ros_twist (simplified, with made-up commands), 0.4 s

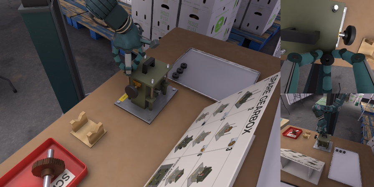R 188 -359 161, 0 0 -100, -93 -37 0, 24, tips 0 -20 151, 18 10 151, -18 10 151. Base. Camera 120 -893 571, 14 69 -70, 98 -19 1

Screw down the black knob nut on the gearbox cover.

twist: {linear: {x: 0.000, y: 0.000, z: 0.000}, angular: {x: 0.01, y: -0.01, z: -1.33}}
gripper: {position: 0.009}
thumb: {thumb_x: 0.000, thumb_y: 0.016, thumb_z: -0.009}
index: {index_x: -0.022, index_y: -0.011, index_z: -0.021}
middle: {middle_x: 0.020, middle_y: -0.010, middle_z: -0.020}
cmd_vel: {linear: {x: 0.000, y: 0.000}, angular: {z: 0.000}}
